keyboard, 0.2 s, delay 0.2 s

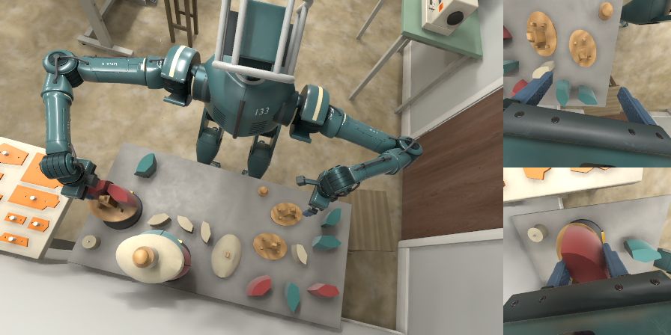R -390 902 234, 0 100 -1, 13 1 99, 50. L 334 842 213, 0 100 0, 42 0 91, 110. Base. Camera 1835, 14 93 34, 99 -15 0

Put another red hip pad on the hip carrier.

R> f4 x9
